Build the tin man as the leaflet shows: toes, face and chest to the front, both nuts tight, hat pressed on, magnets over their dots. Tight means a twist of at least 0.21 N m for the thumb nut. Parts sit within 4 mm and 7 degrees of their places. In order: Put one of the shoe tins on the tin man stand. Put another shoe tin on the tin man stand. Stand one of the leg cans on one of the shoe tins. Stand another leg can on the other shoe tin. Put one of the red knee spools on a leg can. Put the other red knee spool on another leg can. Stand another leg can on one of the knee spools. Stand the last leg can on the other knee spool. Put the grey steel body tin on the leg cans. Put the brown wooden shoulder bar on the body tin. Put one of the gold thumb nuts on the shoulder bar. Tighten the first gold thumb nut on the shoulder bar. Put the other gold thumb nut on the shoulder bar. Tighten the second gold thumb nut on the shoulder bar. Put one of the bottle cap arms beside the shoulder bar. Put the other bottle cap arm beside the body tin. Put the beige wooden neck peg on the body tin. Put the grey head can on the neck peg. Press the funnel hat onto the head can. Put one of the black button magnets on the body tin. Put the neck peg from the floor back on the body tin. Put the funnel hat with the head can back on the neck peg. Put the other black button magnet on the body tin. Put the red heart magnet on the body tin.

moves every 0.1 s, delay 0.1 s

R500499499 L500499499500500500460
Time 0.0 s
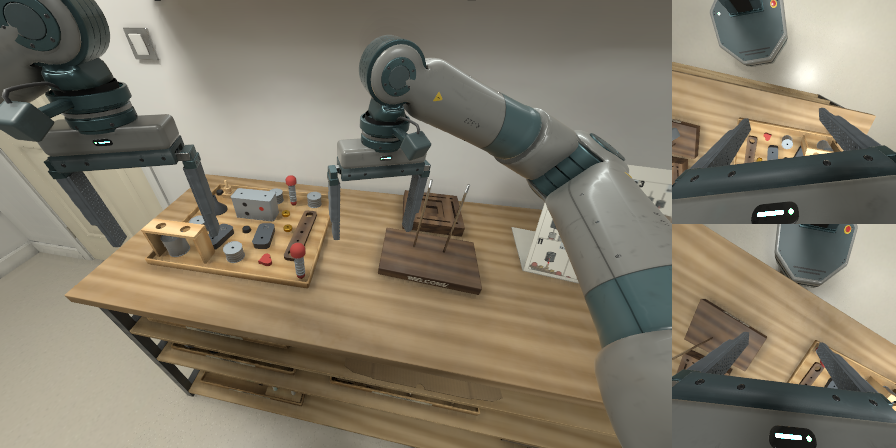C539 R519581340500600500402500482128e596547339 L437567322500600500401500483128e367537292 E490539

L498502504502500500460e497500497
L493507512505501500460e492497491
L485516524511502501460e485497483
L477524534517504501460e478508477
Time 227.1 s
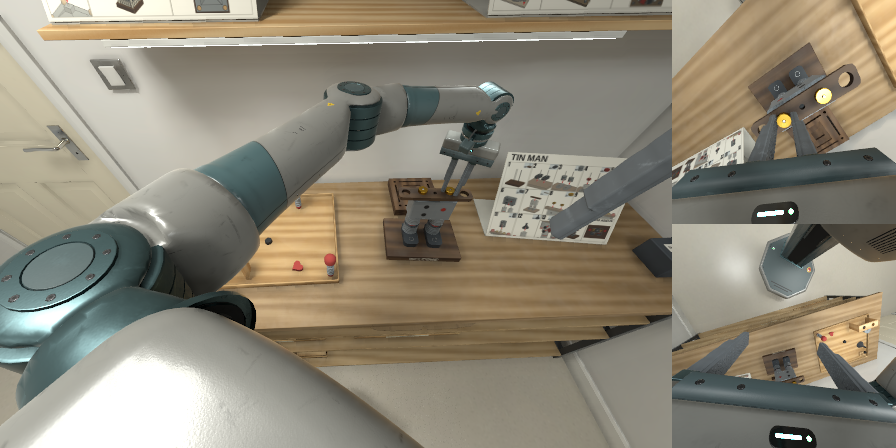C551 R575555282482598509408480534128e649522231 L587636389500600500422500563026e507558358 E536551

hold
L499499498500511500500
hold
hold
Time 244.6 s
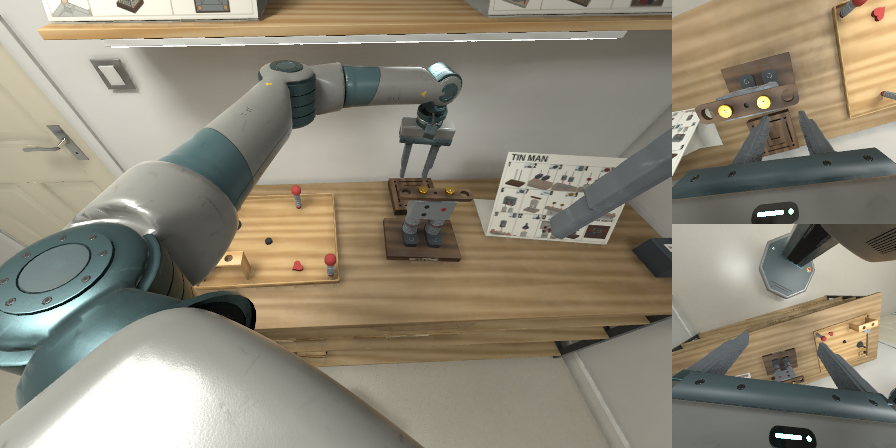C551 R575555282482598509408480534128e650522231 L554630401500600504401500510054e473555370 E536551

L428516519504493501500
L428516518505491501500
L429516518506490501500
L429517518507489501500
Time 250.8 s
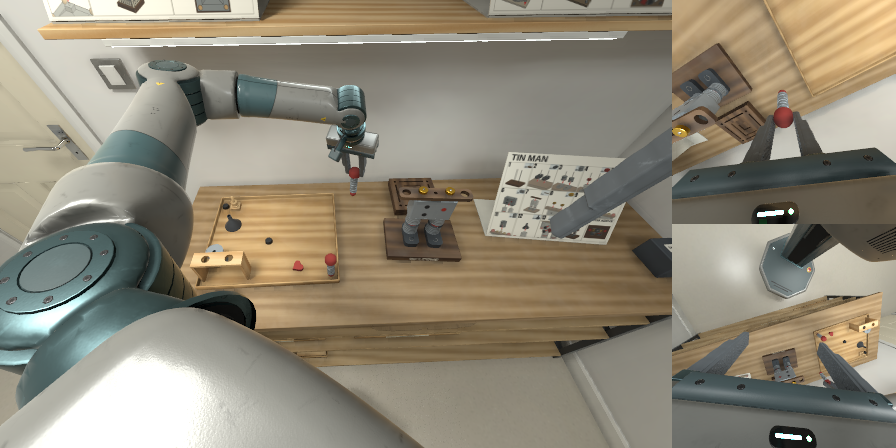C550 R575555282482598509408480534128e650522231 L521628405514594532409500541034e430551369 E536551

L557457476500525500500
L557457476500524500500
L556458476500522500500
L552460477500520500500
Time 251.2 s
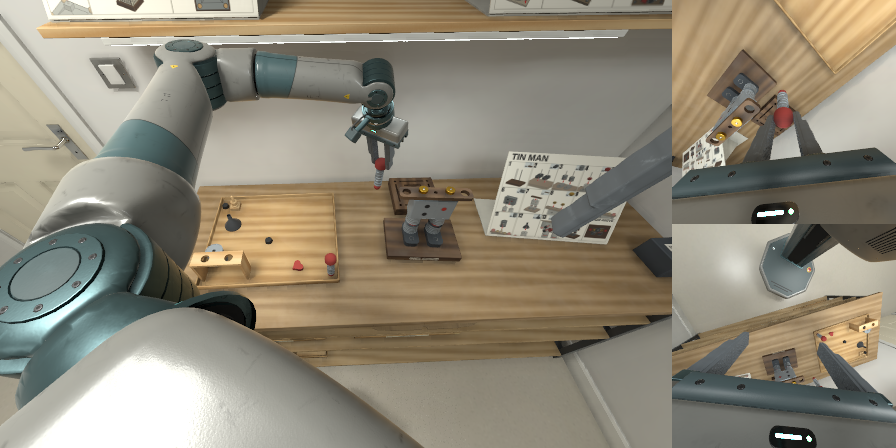C551 R575554282482598509408480534128e650521231 L540614398522594527424500565034e442544371 E536551

L544466481500515499500
L534473485500511499500
L523482489500507499500
L514488493
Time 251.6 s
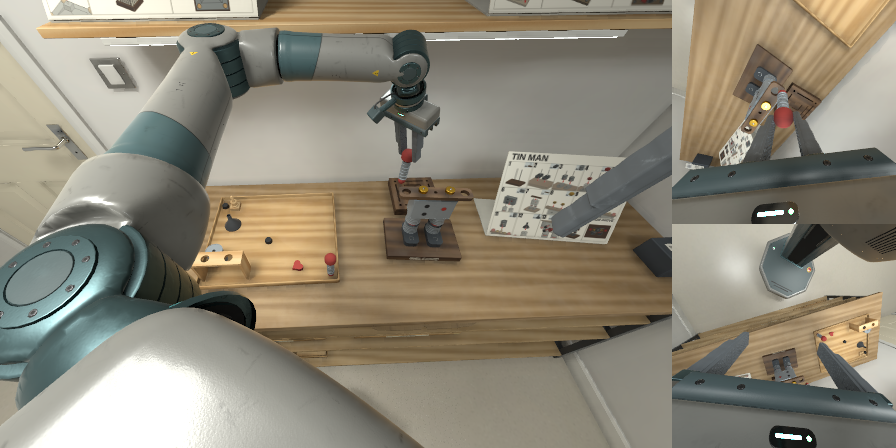C550 R575554282482598509408480534128e650521231 L553604393526594522436500576034e451541372 E536551

L508493495500503500500
L503496498500501500500
hold
hold
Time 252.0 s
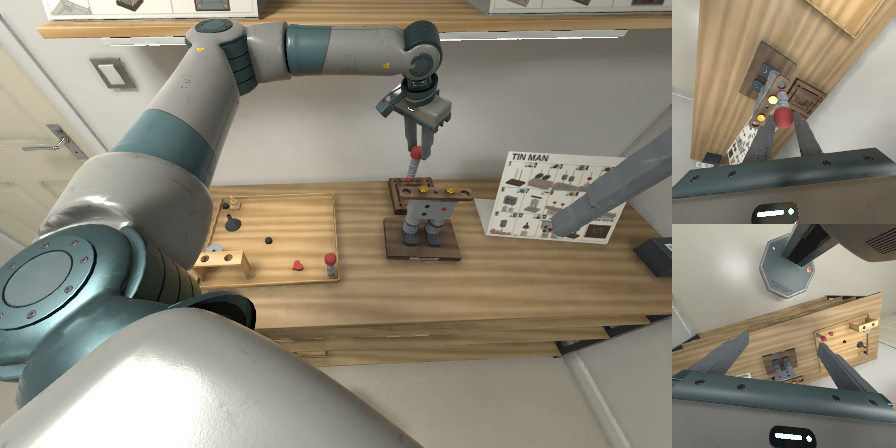C550 R575554282482598509408480534128e650521231 L556602391527594521438500578034e453540372 E536551

hold
hold
hold
L499499499
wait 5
L499507499
L499515499
L499524499
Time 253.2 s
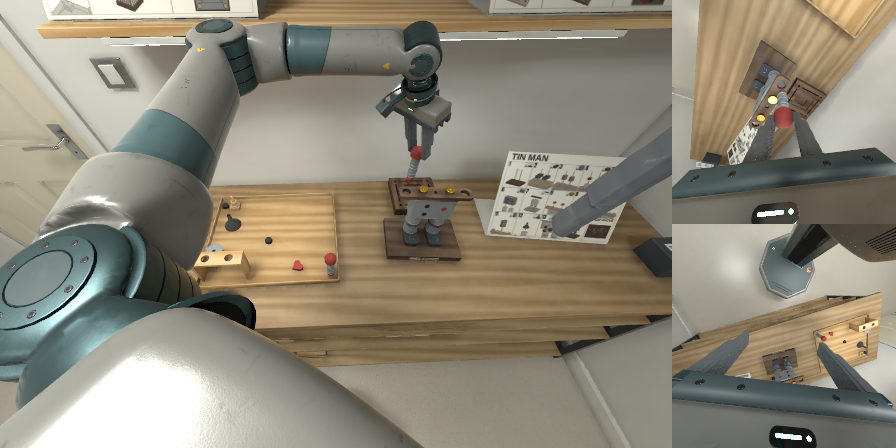C550 R575554282482598509408480534128e650521231 L556604392527594522438500578034e453541372 E536551

L499527499500500499500
L499524498
L499518499
L499513498
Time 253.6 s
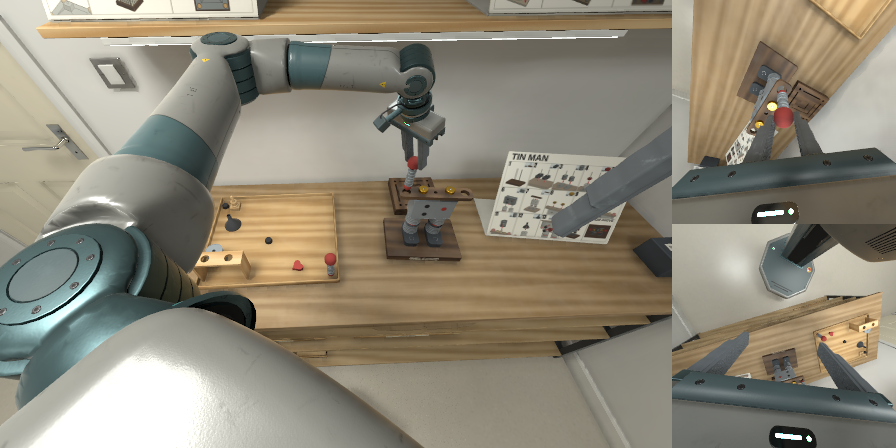C551 R575554282482598509408480534128e650521231 L556612391528594521438501578034e452545372 E536551

L500509499
L500505499
hold
hold
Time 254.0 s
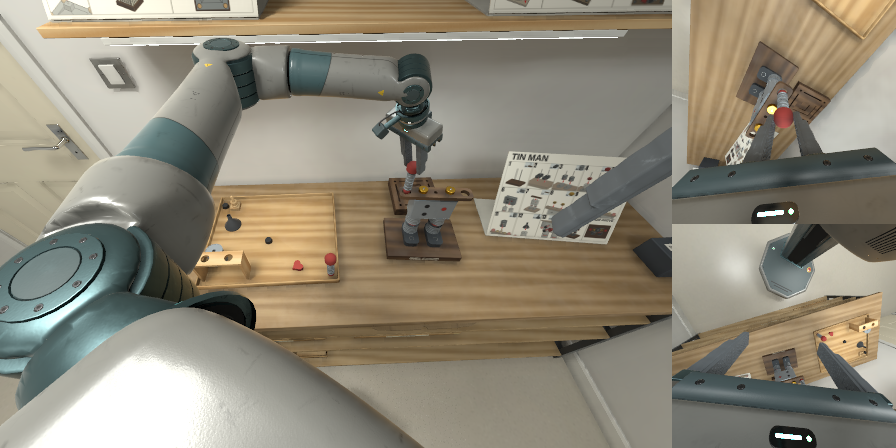C550 R575554282482598509408480534128e650521231 L556615392528594521438501578034e452547372 E536551

hold
hold
L499509498
L500521499e504508500
L500536499
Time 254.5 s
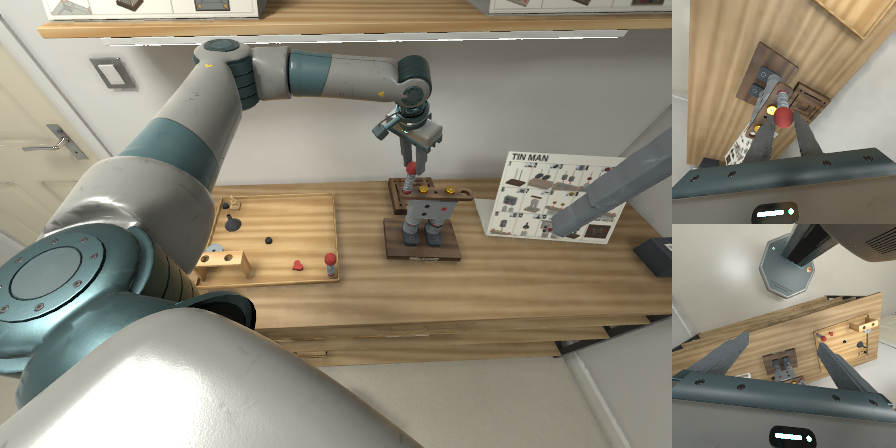C550 R575554282482598509408480534128e650521231 L556617392528594521438501578034e452548372 E536551

L500545500
L500544499
L499537498
L500525498
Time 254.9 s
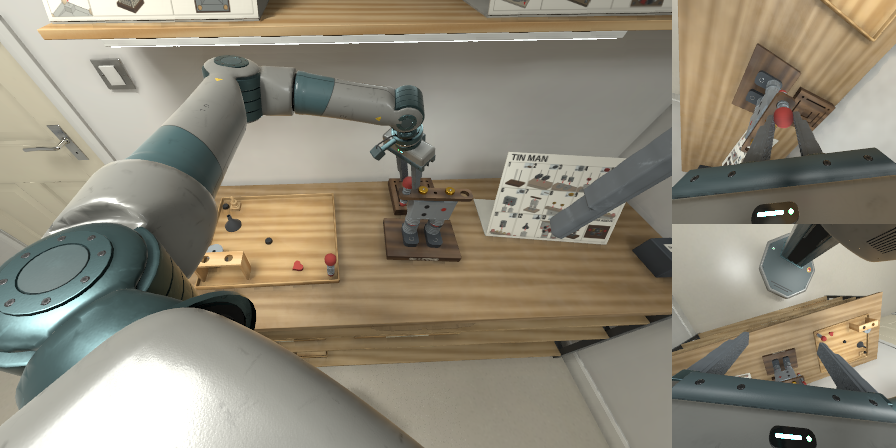C551 R575555282482598509408480534128e650522231 L556632392528594521438501578034e453555372 E536551

L499516499
L500509499
hold
hold
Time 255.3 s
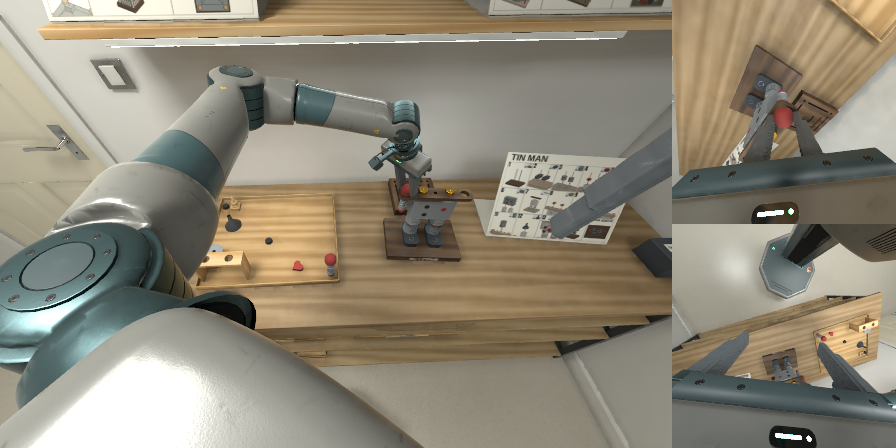C550 R575555282482598509408480534128e650522231 L556636392528594521438501578034e454557372 E536551

L499500499
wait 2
L499500499500500500514
L499500499500500500512
hold
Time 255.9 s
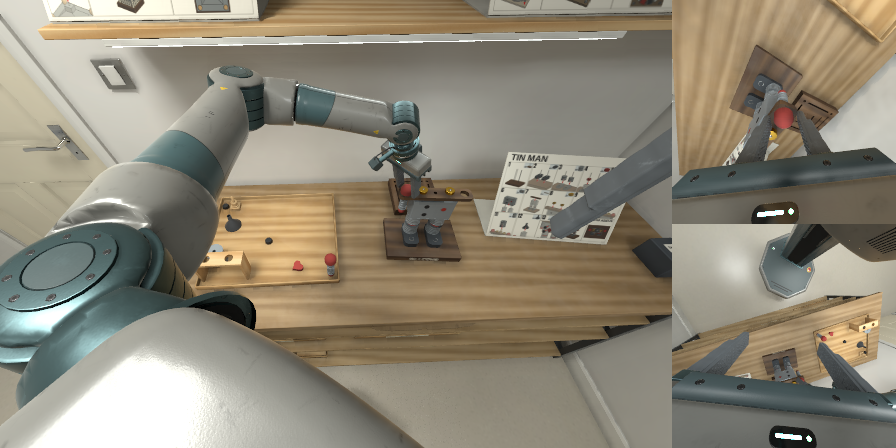C550 R575555282482598509408480534128e650522231 L556636392528594521438501578047e453557372 E536551

hold
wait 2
L491499494
L482500488
L469503482498498501500
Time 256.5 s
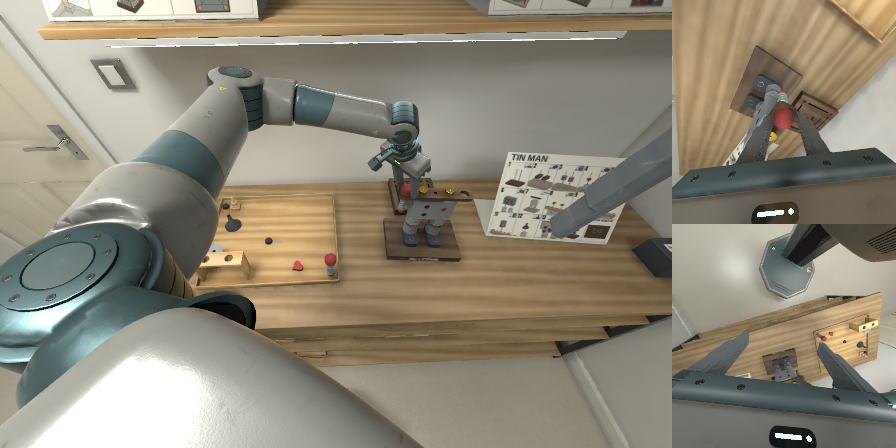C551 R575555282482598509408480534128e650522231 L554637391528594521438501578046e451557372 E536551

L459507477496495503500
L451514472491490505500
L445521468487485507500
L442525465482479510500
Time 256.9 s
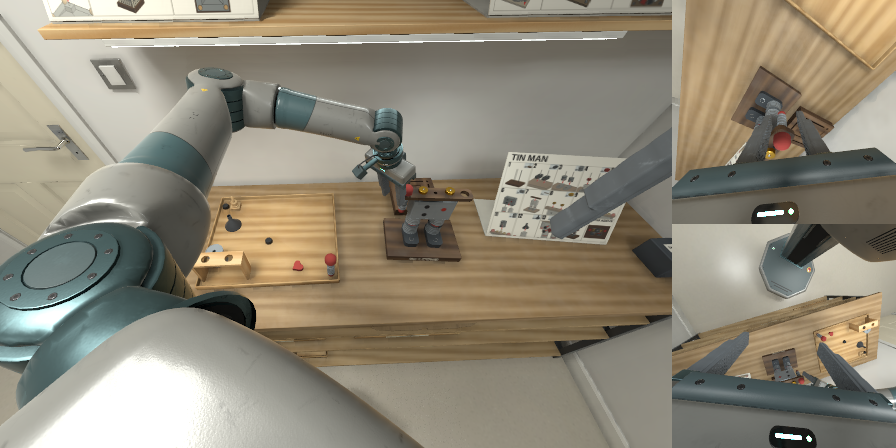C550 R575555282482598509408480534128e650522231 L540640383523596517431504572046e441558371 E536551

L441526463480476512500
L441524460477473514500e481506496
L441522458476472514508e480507495
L442519456475471515500e480506495
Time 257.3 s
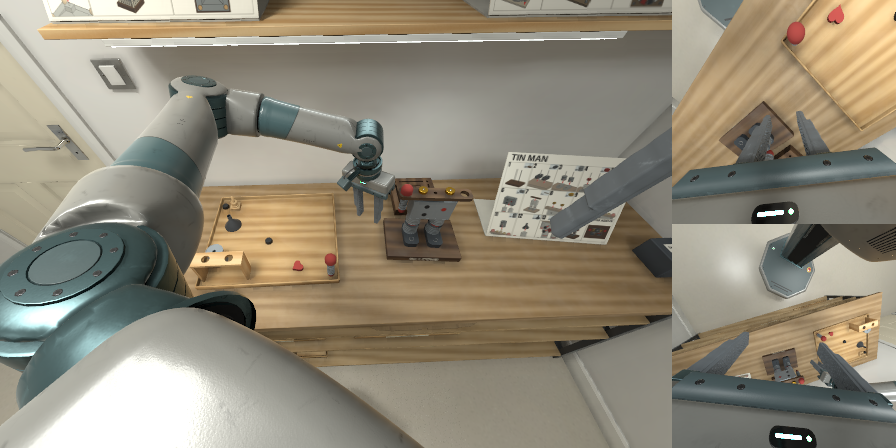C550 R575555282482598509408480534128e650522231 L522649371508600498413508549054e434561369 E536551

L443517454475471515500
L447515454477473513500
L454514456481478511500
L465514463487485507500
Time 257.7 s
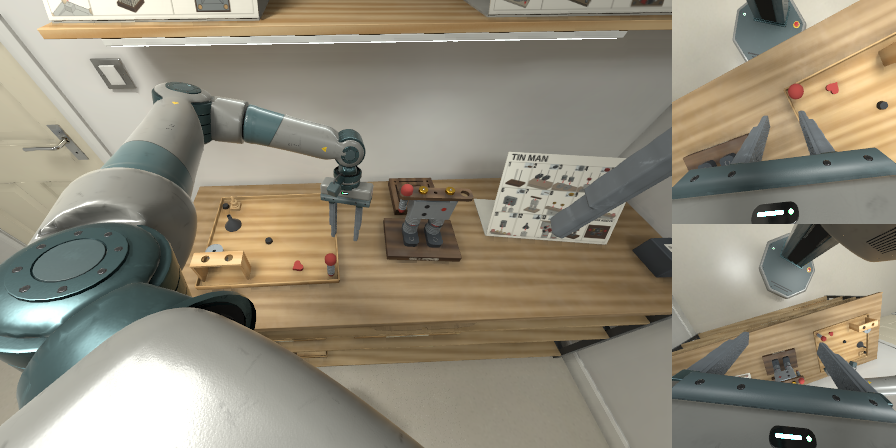C550 R575555282482598509408480534128e650521231 L505654357498596473402503519054e425563366 E536551

L476514471492492504500
L486512480
L492509487
L496505492
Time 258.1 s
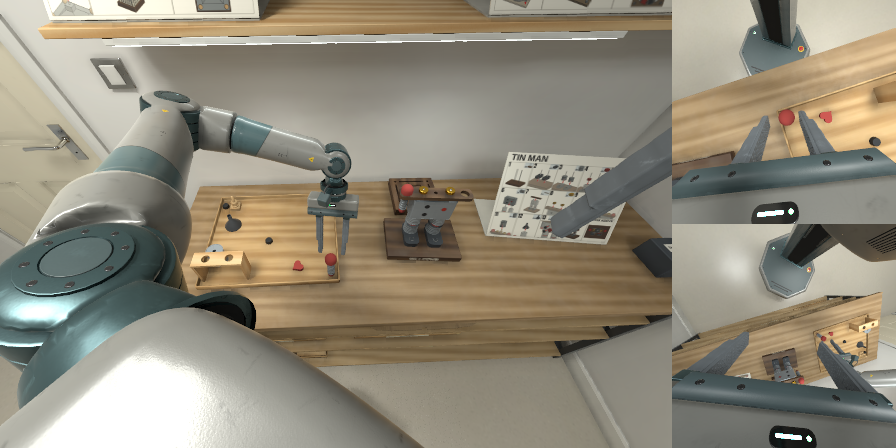C550 R575555282482598509408480534128e650522231 L498658350497594467401501512054e421566365 E536551

hold
hold
hold
hold
L500507499
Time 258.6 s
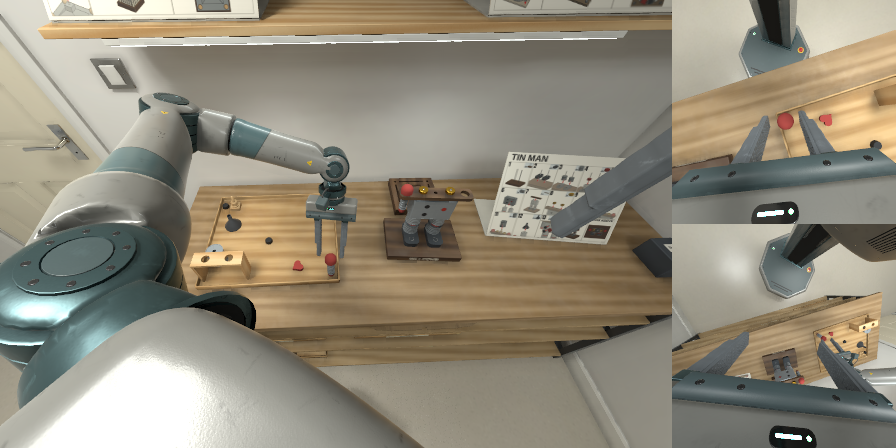C550 R575555282482598509408480534128e650522231 L498659349497594466401501512054e420566364 E536551

L499515499
L499521499
L498521499
L499517499
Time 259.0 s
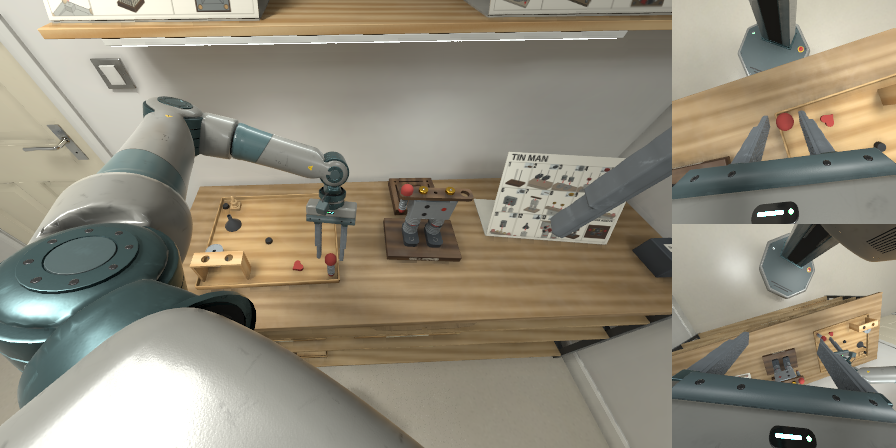C550 R575555282482598509408480534128e650522231 L497665349496594466401500512054e421569364 E536551

L499512498
L500507498
hold
hold
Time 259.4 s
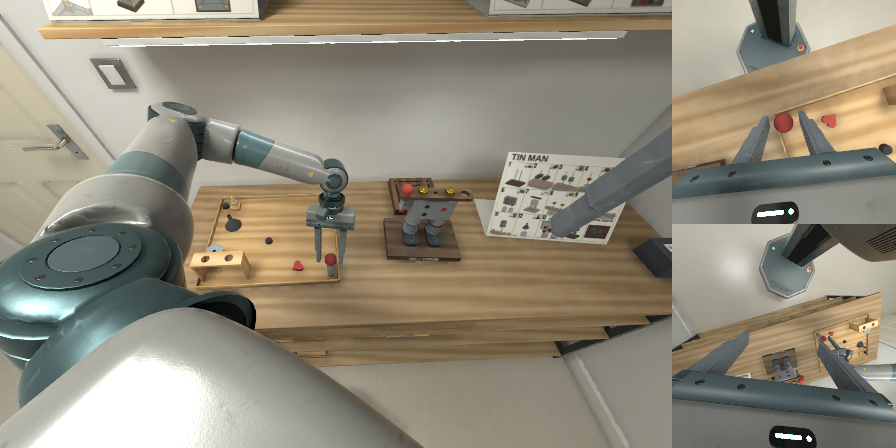C550 R575555282482598509408480534128e650522231 L497668349497594466401501512054e422571364 E536551

hold
L500499499500500501472
hold
hold
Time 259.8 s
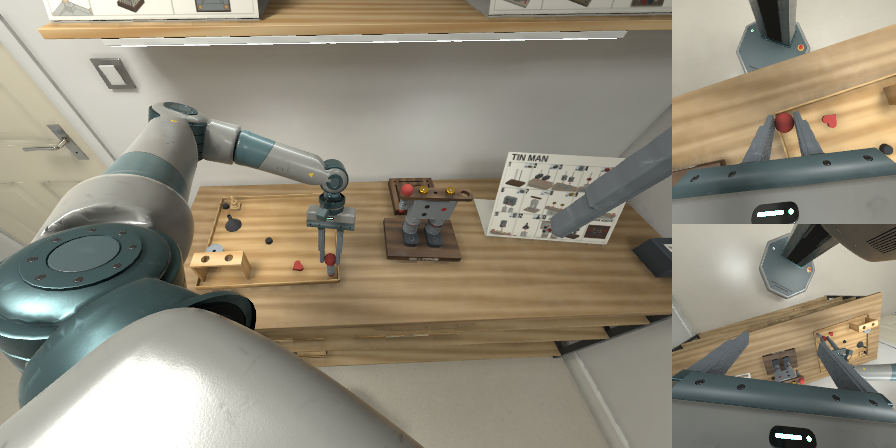C550 R575555282482598509408480534128e650522231 L497668349496594466401500512034e422571364 E536551

hold
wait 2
L502488501500500500490e502493502
L507476503e504488504
L516460506500498500500e508483506
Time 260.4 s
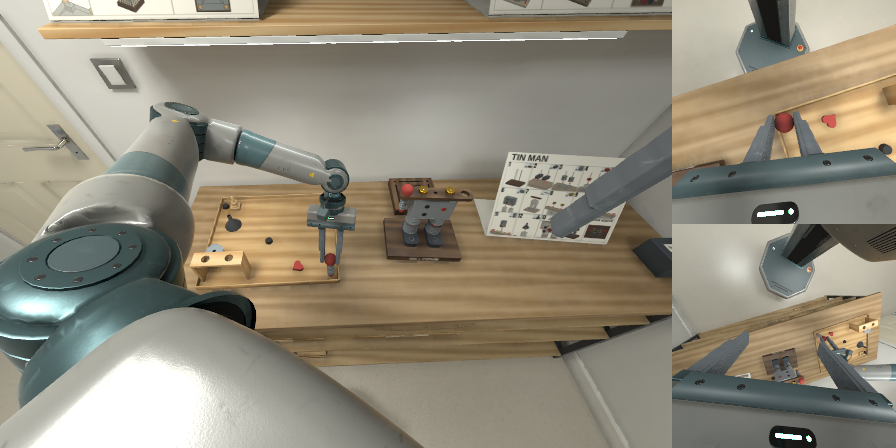C550 R575555282482598509408480534128e650522231 L498667349496594466401500512034e422569364 E536551

L527451507500495500500e514481508
L542450510500488500500e523483510
L553454511500481500500e531485511
L561459513500475500500
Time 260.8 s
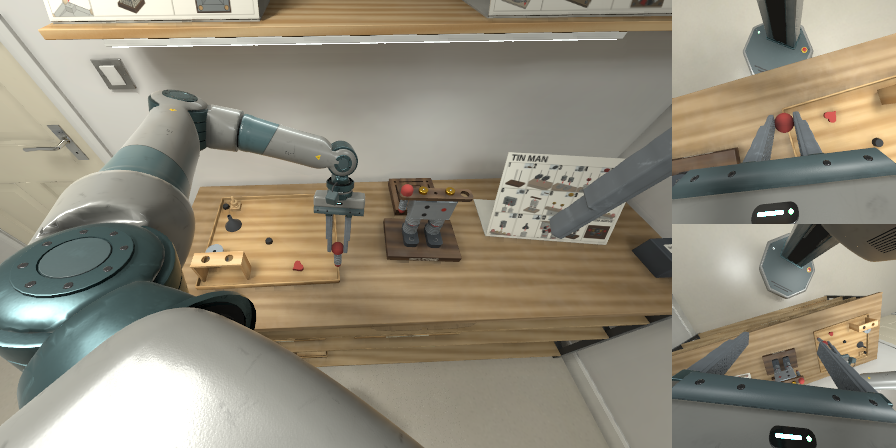C550 R575555282482598509408480534128e650522231 L507653352499594466400500504034e428564367 E536551

L565460514500472500500
L566462515500469500500
L566462515501468499500
L565464516501466499500
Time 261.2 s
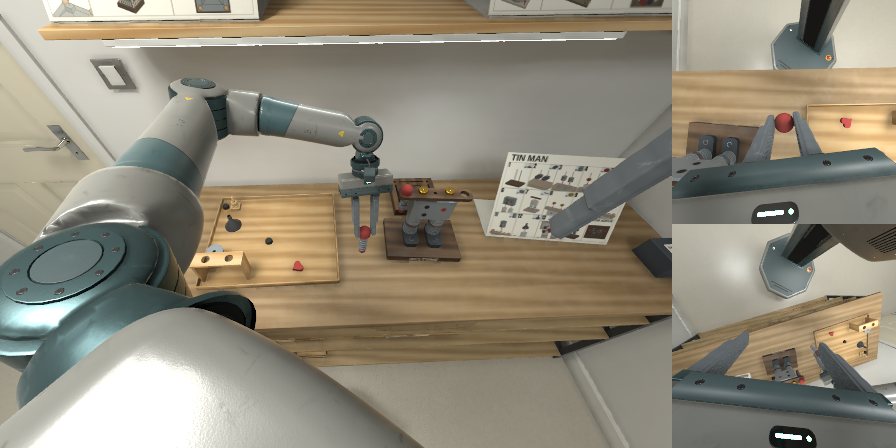C551 R575555282482598509408480534128e650522231 L527641357508594467404499473034e439560370 E536551

L565464517501464499500
L565465518500462499500e540483505
L566466519500460499500e542481504
L566467521501459499500e542482502
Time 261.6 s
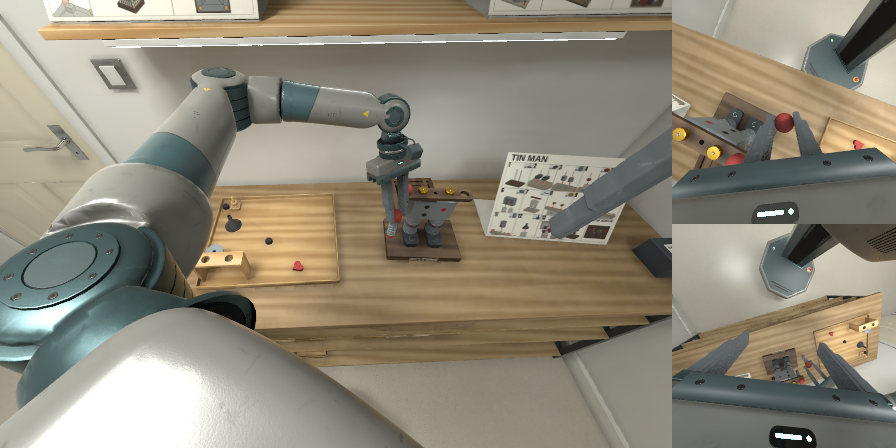C550 R575555282482598509408480534128e650522231 L548629363520594473422499438034e451555372 E536551

L566468522501458500500e545484500
L566468523501458500500e549482498
L566470523501458499500e553481496
L566470525501459499500
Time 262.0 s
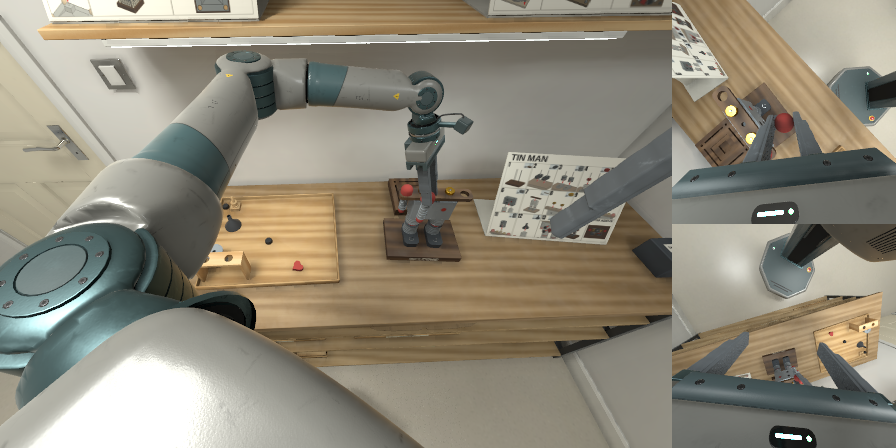C550 R575555282482598509408480534128e650522231 L569620371530594485458499409034e466549372 E536551

L565472527501461499500
L562476530501465500500
L557481531501470500500
L544490529501479500500
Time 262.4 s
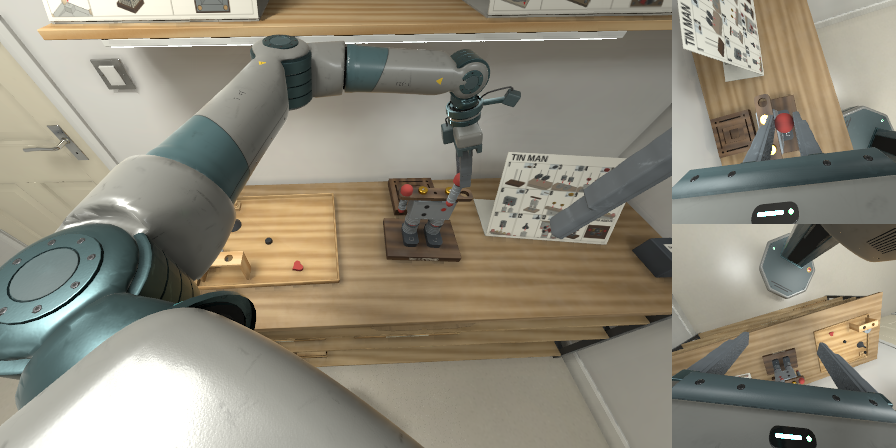C550 R575555282482598509408480534128e650522231 L590611380533594499499499400034e485543368 E536551

L530500526501487499500
L515505521
L506507516
L501505509
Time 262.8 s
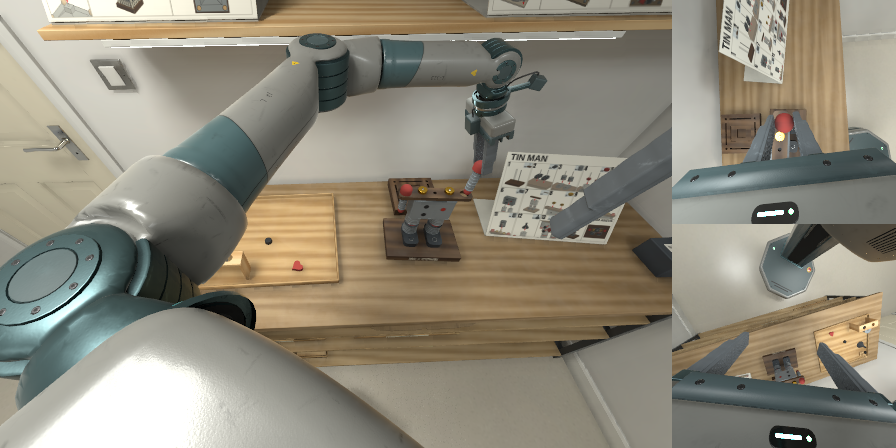C550 R575555282482598509408480534128e649521231 L600611388533594504514499401034e494544365 E536551

L499503504501500500500
L499500501
hold
hold
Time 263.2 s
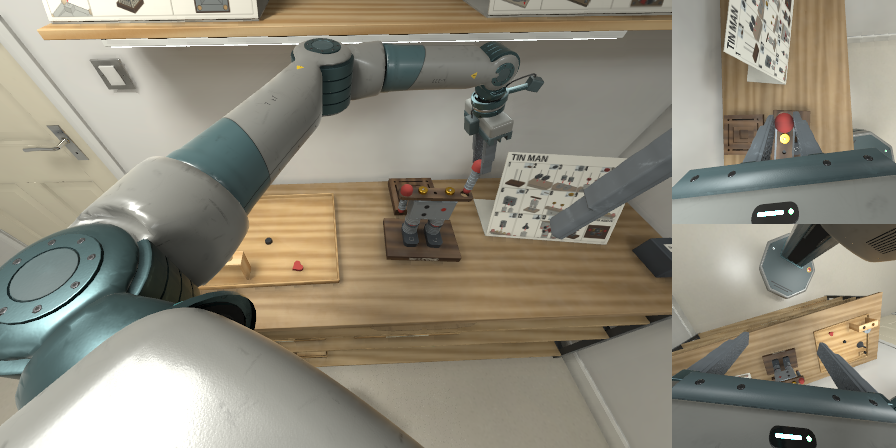C551 R575555282482598509408480534128e650521231 L600612390533594505514500401034e495545365 E536551

hold
hold
hold
L498499499
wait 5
L498502500501500501500
L498506501
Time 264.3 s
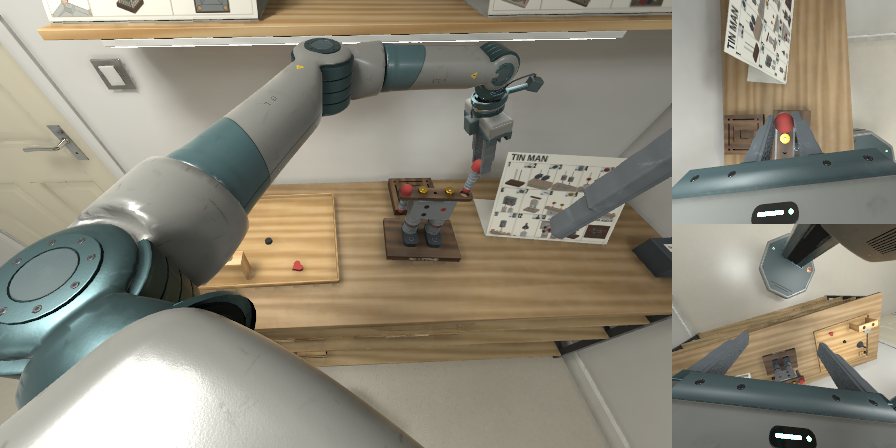C550 R575555282482598509408480534128e650522231 L600612390533594505514500401034e495545365 E536551

L498508501
L499508500
L499505500
L499502499
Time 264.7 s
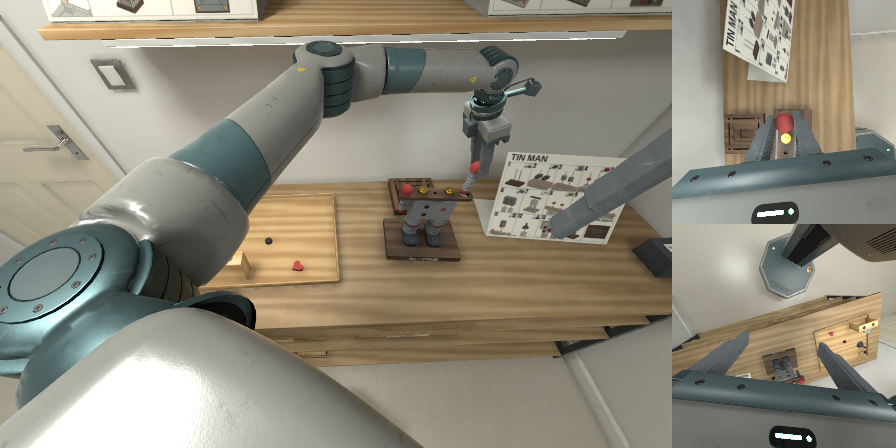C550 R575555282482598509408480534128e650522231 L600615391532595506514501401034e495546365 E536551

hold
hold
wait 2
L499509499
L499520499
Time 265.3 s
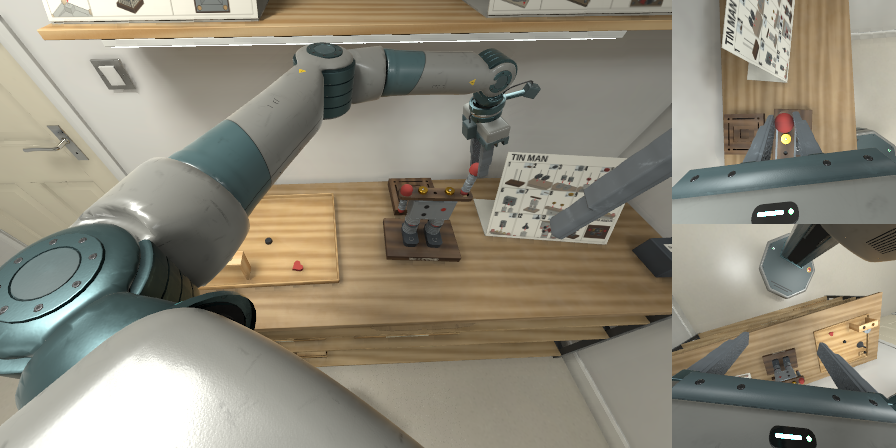C550 R575555282482598509408480534128e650522231 L600615391532595506514501401034e495546365 E536551

L498536499
L498544499
L498544500
L498537500
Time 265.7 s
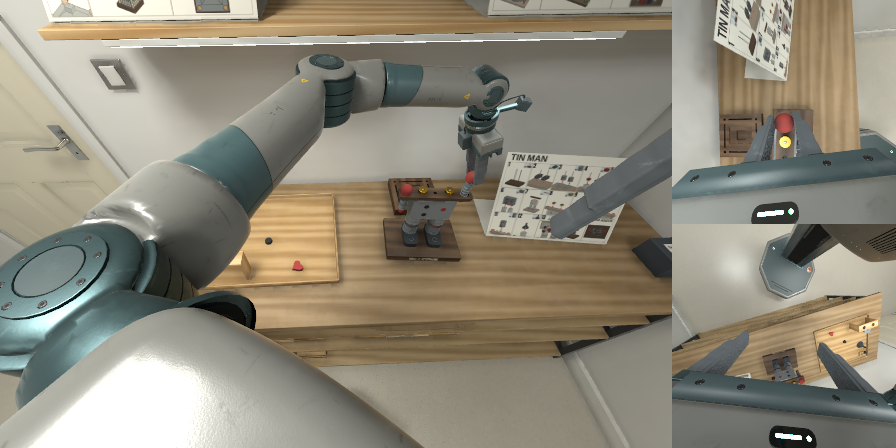C550 R575555282482598509408480534128e650522231 L600626391532594505514501401034e496554364 E536551

L498526499
L498517499
L499509499
hold
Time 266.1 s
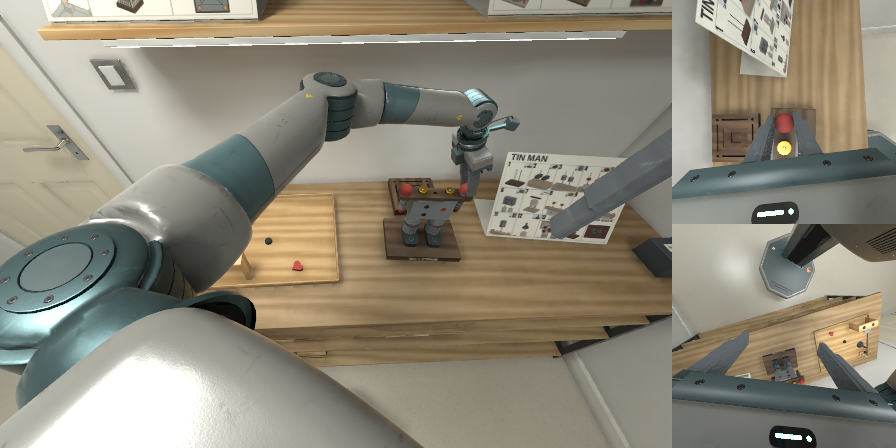C550 R575555282482598509408480534128e650522231 L600635391532594505514501401034e496558364 E536551

L499501499
hold
hold
L498499499500500500514
L498499499500500500512
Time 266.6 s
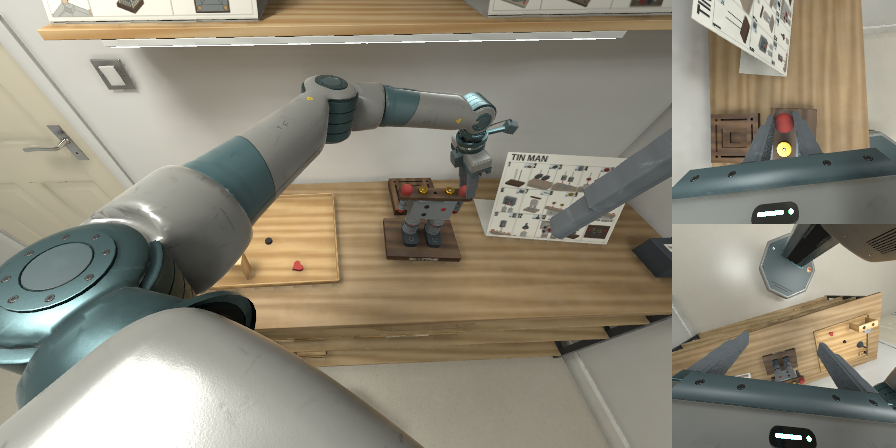C550 R575555282482598509408480534128e650522231 L600636391532595506514501401034e496558364 E536551

hold
L499499499
hold
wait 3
L489493499
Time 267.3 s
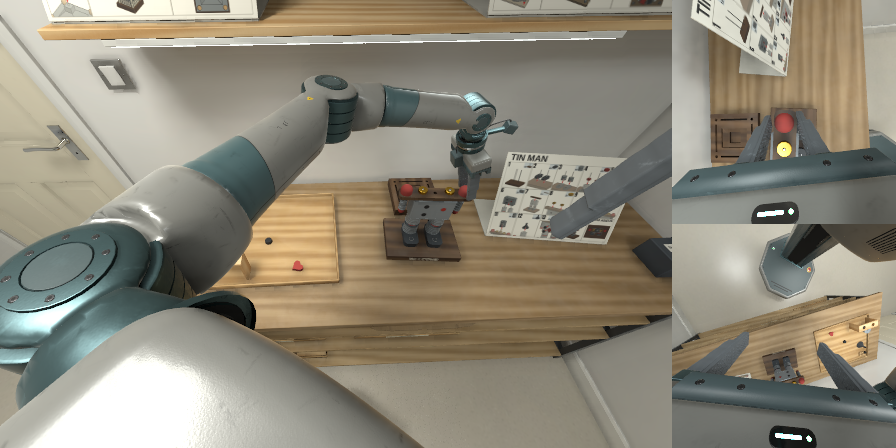C550 R575555282482598509408480534128e650522231 L600636391532595505514501401046e496558364 E536551

L479487499
L466479501
L458475501
L454472501e455481514
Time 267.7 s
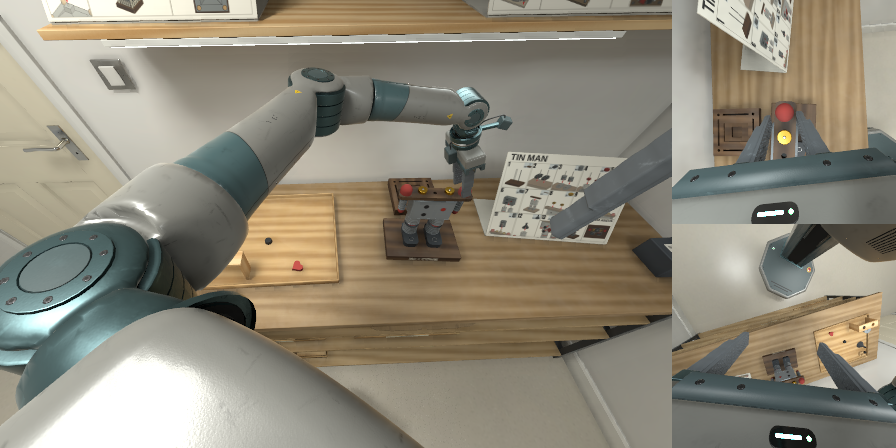C550 R575555282482598509408480534128e650522231 L591631391532595506514501401046e487555367 E536551

L452472501
L452474501
L450478502499499501503
L445487503498491502500
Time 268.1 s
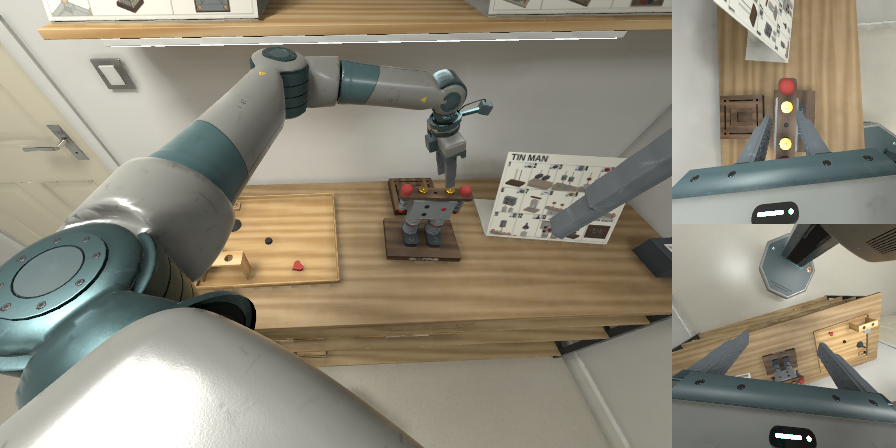C550 R575555282482598509408480534128e650521231 L577623392532594506514502401049e471548371 E536551

L439496505496481503495
L433508507494470504500
L430515509492464505500
L428520509491460506500e458501500
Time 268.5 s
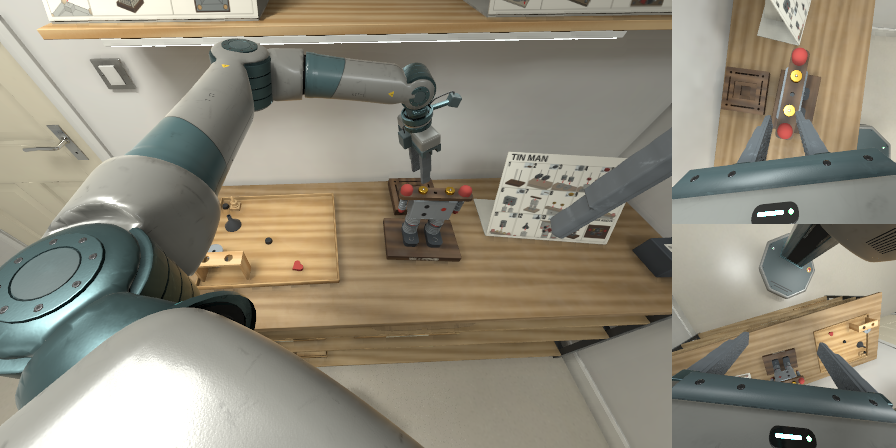C550 R575555282482598509408480534128e650521231 L556624394527596509540497408044e455547372 E536551

L428521509491459506500
L428521508492459507500
L428520508492460506500
L428520508493462506500
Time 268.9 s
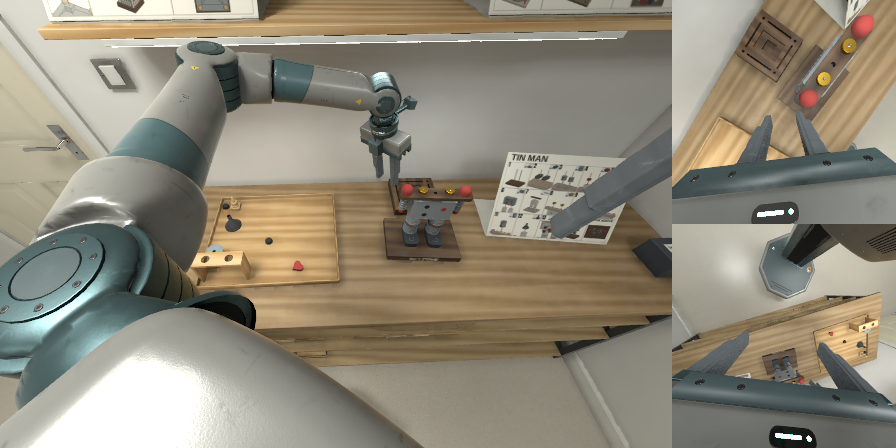C551 R575555282482598509408480534128e650522231 L534631397517598510576493436044e441548371 E536551

L427520508493465505500
L427520509494468505500
L427520509494471505500e459505489
L429520510495474504500e463504489
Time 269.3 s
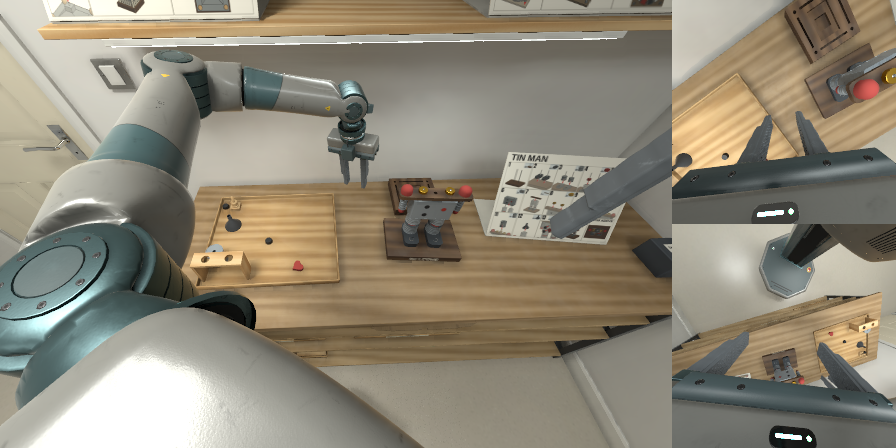C551 R575555282482598509408480534128e650522231 L510638400508599507595494469044e426551368 E536551

L430521510495477504500
L430521510496480503500
L431520511497483503500
L431519512497485502500
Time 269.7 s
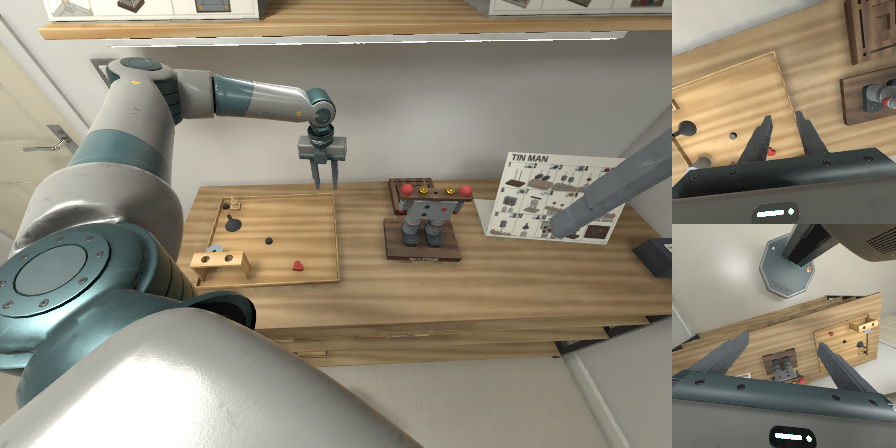C551 R575555282482598509408480534128e650522231 L488645403504600503600497493044e413552363 E536551

L431519513498487502500
L431519515498489502500
L432518516499491502500
L432518516499493502500e478502487
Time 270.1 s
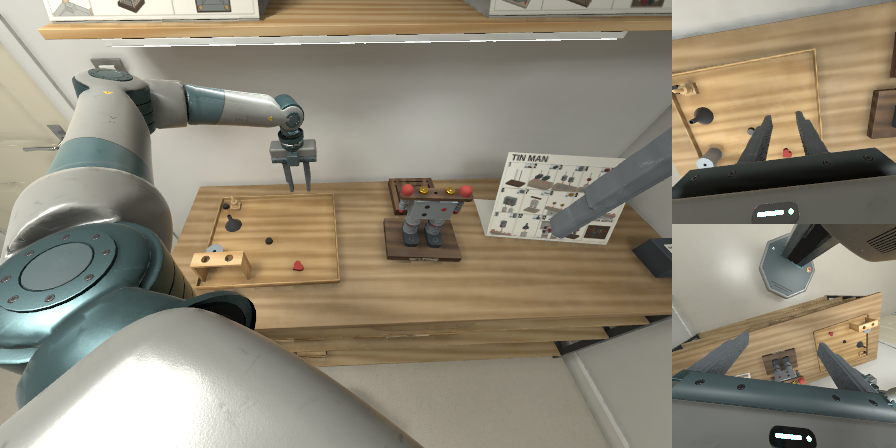C550 R575555282482598509408480534128e650522231 L466651408501600501600498506044e402554358 E536551

L432518516499494501500
L432518517499495501500
L432518518
L432518520500497501500
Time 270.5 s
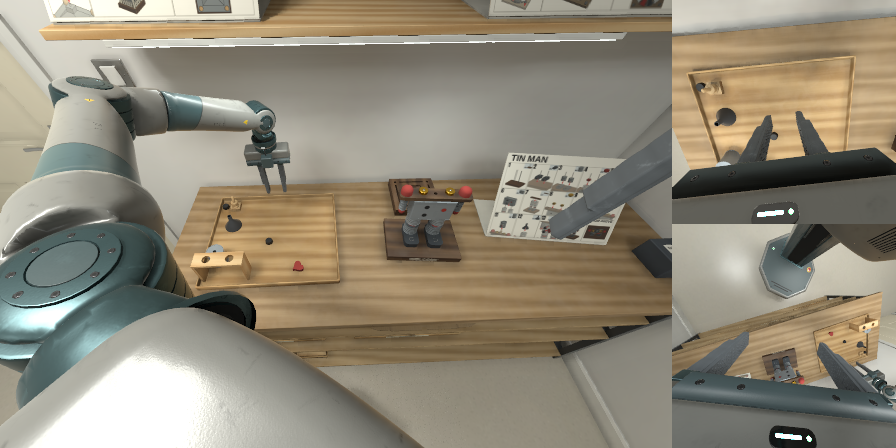C550 R575555282482598509408480534128e651522231 L444658414501600499599499512044e396555353 E536551

L433518521
L433518521
L433517520501499501500
L434518517
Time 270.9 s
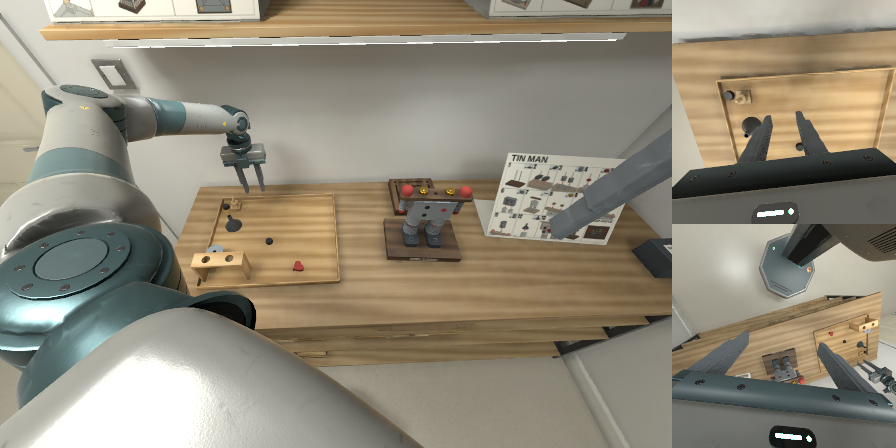C551 R576555282482598509408480534128e651522231 L422664421500600499599500514044e393558351 E536551

L438519514
L448518509
L460516505
L473512501
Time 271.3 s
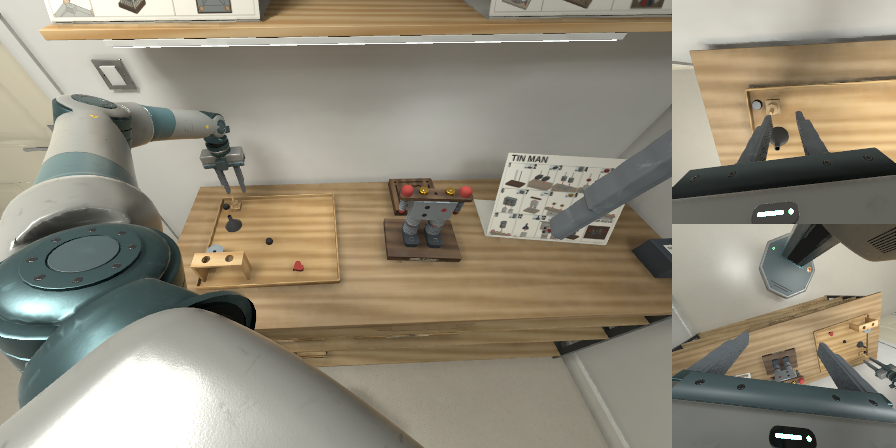C551 R576555282482598509408480534128e651522231 L405671425500600499599500514044e394562351 E536551

L483508499
L491503498
hold
hold
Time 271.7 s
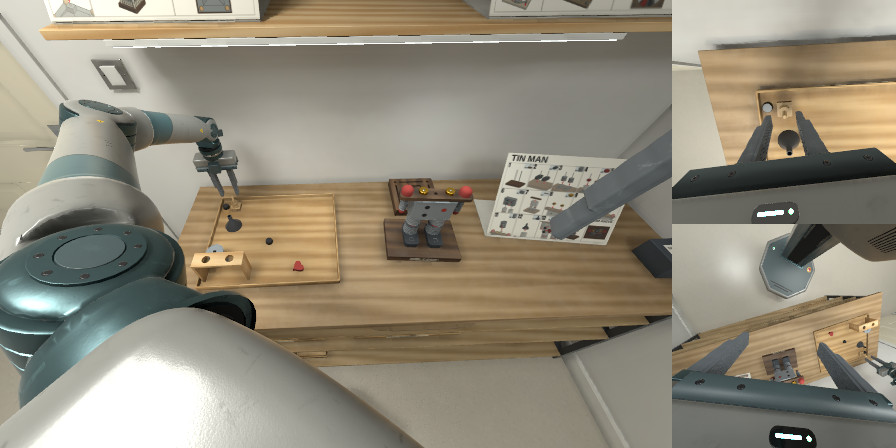C551 R576555282482598509408480534128e651522231 L400673425500600499599500514044e394563351 E536551

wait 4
L501498498
L502498498
hold
hold
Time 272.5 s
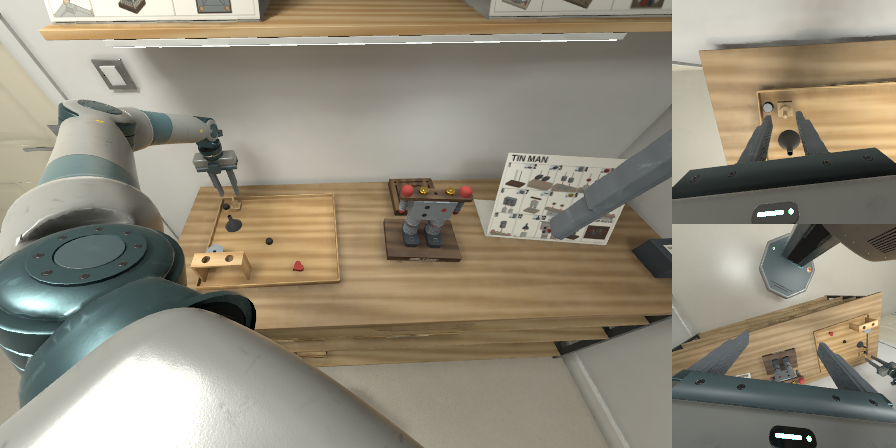C551 R576555282482598509408480534128e651522231 L400673425500600500599500514044e394563351 E536551

hold
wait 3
L501506497
L502515497
L503524497e516513509
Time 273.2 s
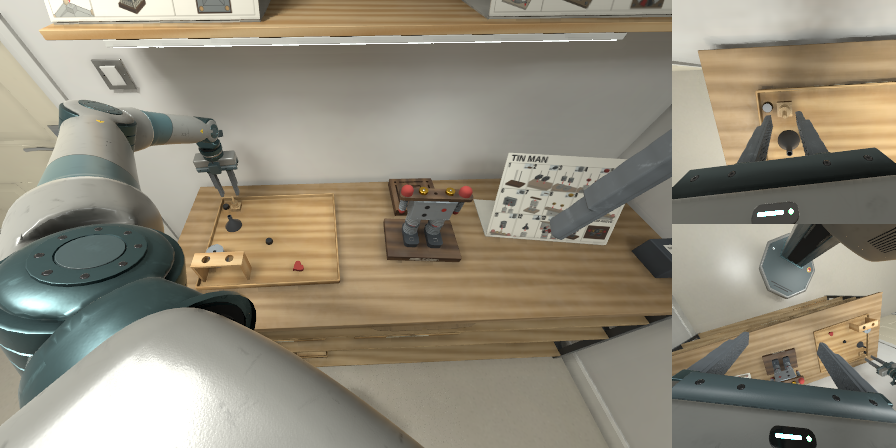C550 R576555282482598509408480534128e651522231 L401675425500600500599500514044e395564351 E536551

L502529498
L501528499
L501524499
L500518498
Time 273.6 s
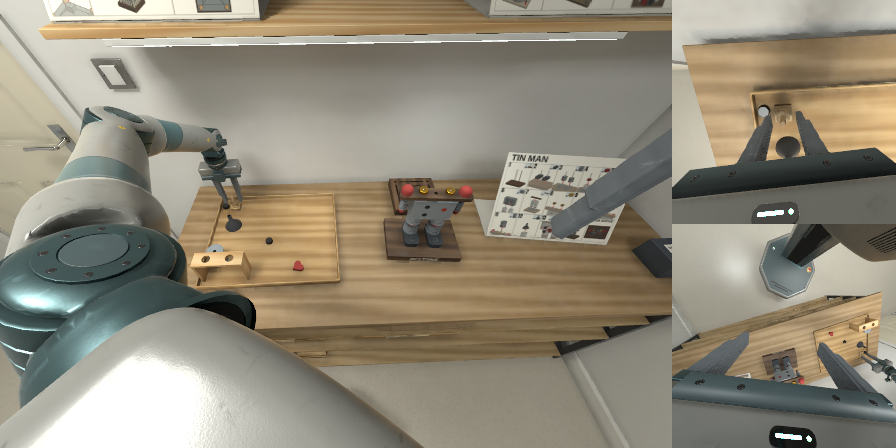C551 R576555282482598509408480534128e651522231 L401684425500600499599500514044e400569353 E536551

L500512498
hold
hold
hold
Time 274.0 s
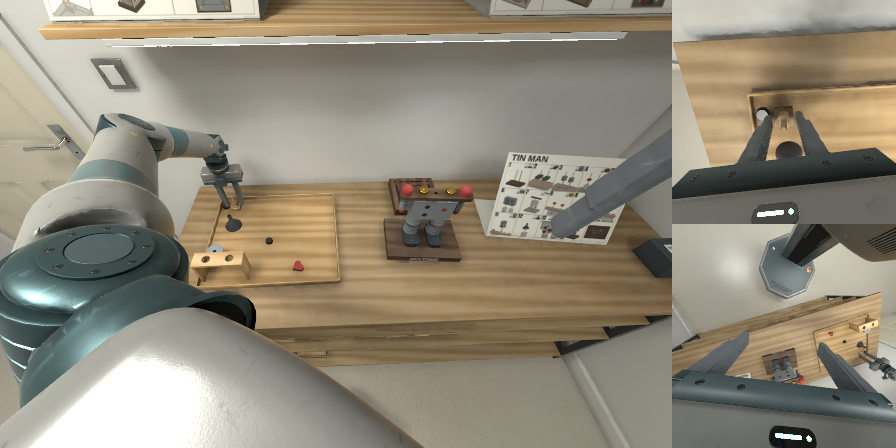C551 R576555282482598509408480534128e651522231 L401687425500600500599500514044e402572354 E536551

L501499498
L501499498500500500472
hold
hold
hold
